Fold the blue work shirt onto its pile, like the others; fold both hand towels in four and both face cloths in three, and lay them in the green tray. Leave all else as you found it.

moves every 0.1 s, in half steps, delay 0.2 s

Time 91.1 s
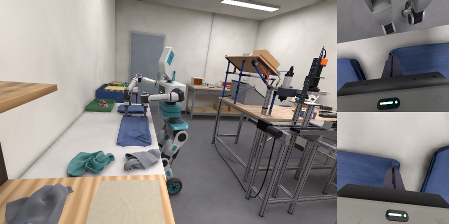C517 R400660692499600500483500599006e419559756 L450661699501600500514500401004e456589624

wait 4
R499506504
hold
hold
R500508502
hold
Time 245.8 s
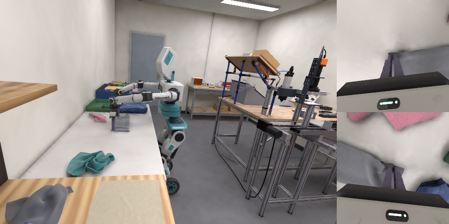C517 R378659686498600501458498591008e425575743 L392660595499600499484500599000e464575578

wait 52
R498502500
hold
hold
R500502502500500498500 L500506500502502500500
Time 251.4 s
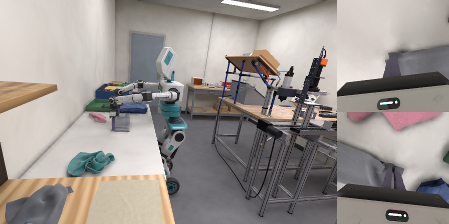C517 R378659686498600501458498591008e425575743 L392660595499600499484501599000e464575578

R499500504498502498500 L502508500
R497496506498504500500 L502508498
R497492510500506500500 L505506497
R497492510502508500495 L507506495
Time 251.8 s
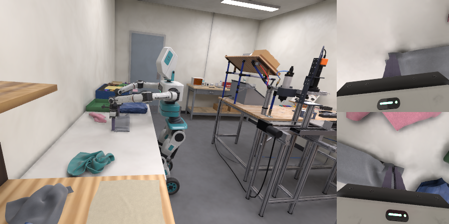C517 R378659687499600500460500592008e425575744 L392660595498600500485500599000e464575578

R499492510500510500500 L509508493
R498494512500512500500 L509506493
R496498514500516500500 L511506494
R498502512500516500500 L511508494
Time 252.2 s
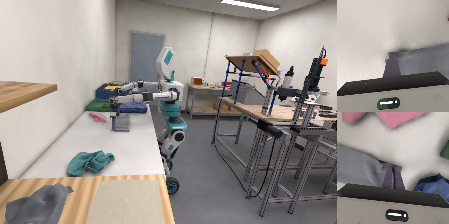C517 R378657690499600500467499594003e425574746 L394660595498600500485500599000e466575576

R500504512500516500500 L511506494
R499504510500512500500 L509506493
R499504506500508500500 L507506495e502494498
R500504502
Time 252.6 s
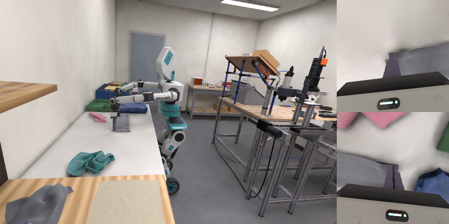C517 R378657692499600500478500597003e425574748 L395660594498600500485500599000e467575575

hold
hold
hold
R499502508502500500500
R496502512
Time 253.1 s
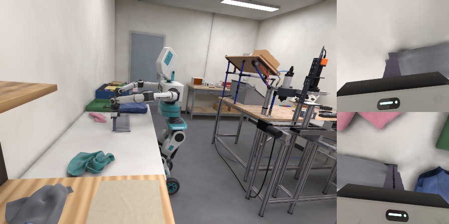C517 R378658692499600500479500598003e425574749 L396660594498600500485500599000e467574575

R497502510
R499502504502502498500
R500502502
hold
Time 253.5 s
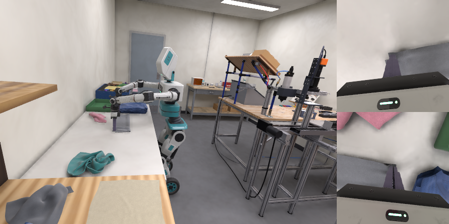C517 R377658694499600501479499598003e425574749 L396660594498600500485500599000e467574575

L500500500500500500500
hold
hold
hold
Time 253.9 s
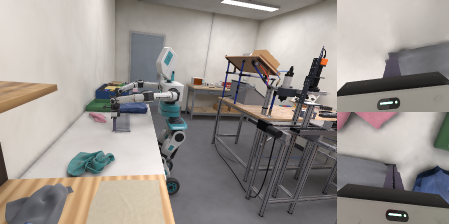C517 R377658694500600501480499598003e425574749 L395660594498600500485499599000e467574575

L500500500
hold
hold
hold
R500502500500500500521 L500502500500500500532
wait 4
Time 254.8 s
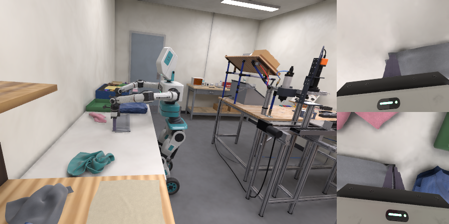C517 R377658694500600501480499598024e425574749 L395660594498600500485500599000e467574575

hold
hold
L500500500
L500498498498500498500
R500496502 L502488498
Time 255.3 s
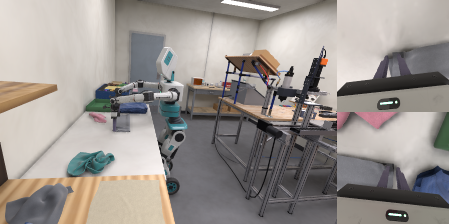C517 R377658694500600501480499598024e425574749 L396660593498600500485499599032e467574575

R497494504500498502500 L500476498
R497484506 L507458493502500500500
R499472508 L520442489508498501500
R498458512 L532440487512496502500
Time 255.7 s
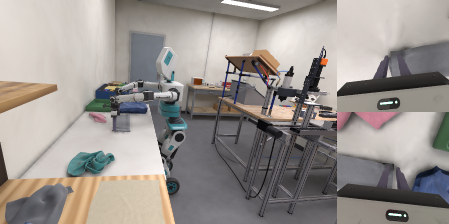C517 R377656695499600501479498598024e425573750 L396655593499600500485500599032e468572574

R500446514 L541450484512494500500
R503440523500492500500 L540468488510496499500
R503436533500480500500 L535488497506498499500e536494477
R508438542500476500500 L528500502504498499500e524492485
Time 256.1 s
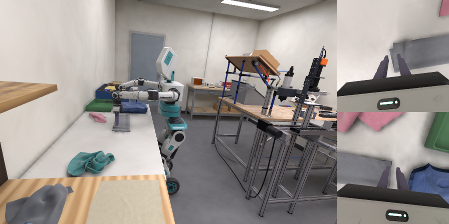C517 R377645699498600501477498597024e425567755 L404644590498600508482491598032e478569566

R515444547500476498500 L524504503504498499500
R519448551500478498500 L520504503504498501500
R520450555500480498500 L518504503
R522454558500480498500 L516504502502498500500
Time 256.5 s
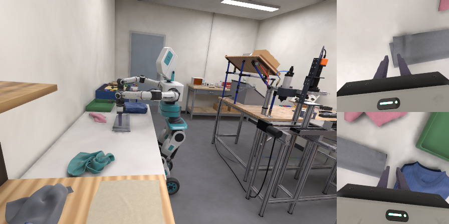C517 R379632709498600501459499591024e428561766 L410644590497599511480488597032e484568563

R524458558500482500500 L512506502
R528462561500484500500 L510510501502500498500
R529464563500484498500 L508510501504500499500
R529468563500484498500 L504510501504498501500
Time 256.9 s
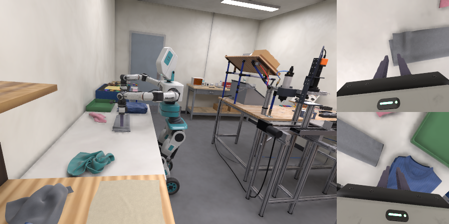C517 R384622722497600500447499585024e434557779 L413646591498599513480487597032e486569561

R529468563502484498500 L504512503
R524474554502488498500 L504512503
R518480541500492498500 L502510500502500500500
R511490524500494498500 L500506500
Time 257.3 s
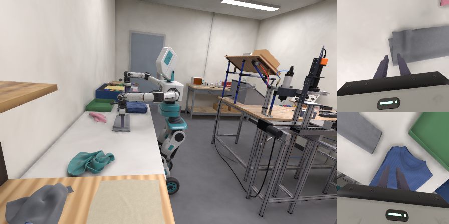C517 R390616735498600500437498578024e441556791 L414648591497599514479485597032e487570561

hold
hold
L500500500500500500508
R500500500 L497508504
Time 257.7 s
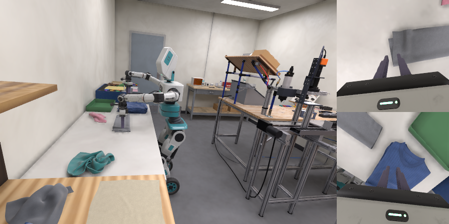C517 R392614738499600500435499576024e442556793 L414649591497599515479484596032e487570560

L495516505498502500500
L495524507498504502500
L495530507498506502500
L495532509498506502500
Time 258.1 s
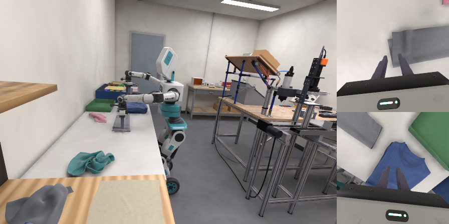C517 R392614738499600500435499576024e442556793 L413652592497599514480485597040e486571561

L495530509498506502500
L495524505
L495516503500502500500
L500510502
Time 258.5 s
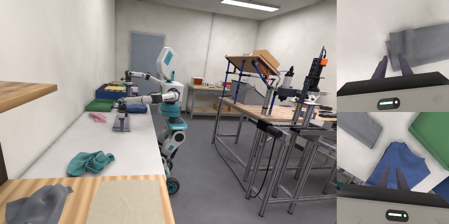C517 R392614738499600500435499576024e442556793 L412658594497599513484487598040e484574562

hold
L500500500
hold
hold
L500502500
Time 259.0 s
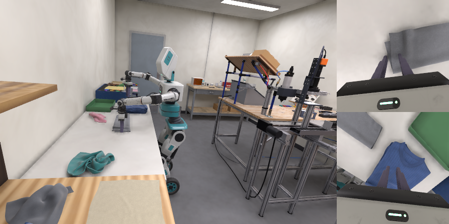C517 R392614738499600500435499576024e442556793 L412660594497599513485486598040e483574562

L500504502
L500506502
L500508500
L500508500
L500508502
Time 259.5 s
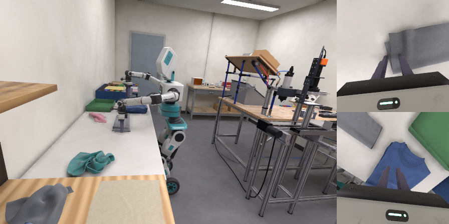C517 R392614738499600500435499576024e442556793 L412661594497599513485486598040e483575562

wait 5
L500506500500500500460
hold
hold
hold
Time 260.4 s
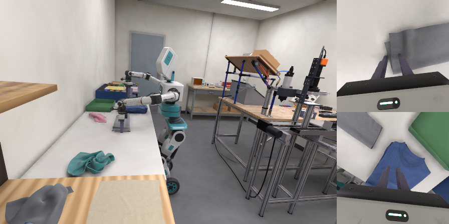C517 R392614738499600500435499576024e442556793 L412661594497599513485487598040e483575563

L500506500
hold
hold
hold
